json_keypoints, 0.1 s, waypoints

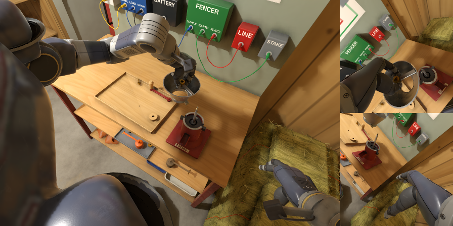R 411 -331 263, 0 0 -100, 77 64 0, 96, tips 15 -12 123, 21 106 124, 4 106 125, -13 107 122, -28 104 102. L 449 71 315, -1 1 -100, -100 -3 1, 13, tips 15 -30 124, 24 -57 125, 7 -59 125, -10 -43 56, -22 -42 51. Base. Camera 128 -234 732, 39 44 -81, 79 -62 5
{"right": {"points": [410.9, -330.9, 382.9, 366.2, -367.8, 262.9, 455.3, -293.5, 262.9], "thumb": [15.0, -12.0, 123.1], "index": [21.1, 105.7, 124.2], "middle": [4.0, 106.2, 125.3], "ring": [-12.5, 106.7, 121.6], "little": [-28.2, 104.4, 102.2]}, "left": {"points": [450.1, 69.7, 434.9, 432.7, 70.5, 315.0, 465.8, 71.4, 314.8], "thumb": [14.6, -30.0, 124.3], "index": [23.8, -57.1, 125.3], "middle": [6.7, -59.2, 125.4], "ring": [-10.5, -42.7, 55.9], "little": [-22.1, -41.8, 51.3]}, "base": [0.0, 0.0, 0.000]}

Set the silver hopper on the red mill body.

{"right": {"points": [410.4, -331.2, 383.2, 365.9, -367.9, 263.1, 455.2, -293.9, 263.4]}, "left": {"points": [469.1, 4.2, 463.4, 457.9, 1.7, 343.5, 478.1, 8.6, 343.4], "thumb": [16.8, -49.0, 118.3], "index": [22.5, -49.1, 122.2], "middle": [6.0, -50.3, 121.4], "ring": [-10.7, -43.1, 55.7], "little": [-21.5, -41.2, 51.9]}, "base": [0.4, -0.3, -0.001]}
